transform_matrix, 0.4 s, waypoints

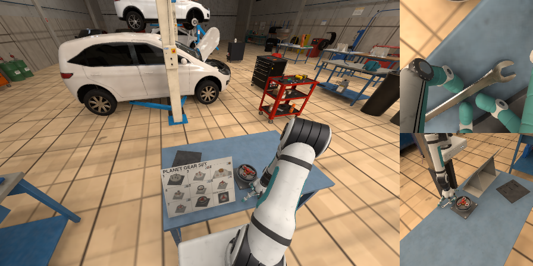R 367 -305 4, 6 1 -100, 99 -12 6, 24, tips 0 -19 133, 113 -36 129, 12 16 133, -12 16 132, -113 -37 129. Base. Camera 25 165 883, 76 -18 -63, -23 -97 0
matrix: 0.124 0.991 0.057 0.367 0.992 -0.125 0.010 -0.305 0.017 0.055 -0.998 0.004; gripper: 0.024; thumb: 0.000 -0.019 0.133; index: 0.113 -0.036 0.129; middle: 0.012 0.016 0.133; ring: -0.012 0.016 0.132; little: -0.113 -0.037 0.129
base: 0.000 0.000 0.000

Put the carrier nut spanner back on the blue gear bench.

matrix: 0.129 0.990 0.057 0.366 0.991 -0.130 0.012 -0.306 0.019 0.055 -0.998 -0.002; gripper: 0.019; thumb: 0.000 -0.016 0.133; index: 0.112 -0.036 0.130; middle: 0.010 0.013 0.133; ring: -0.010 0.014 0.132
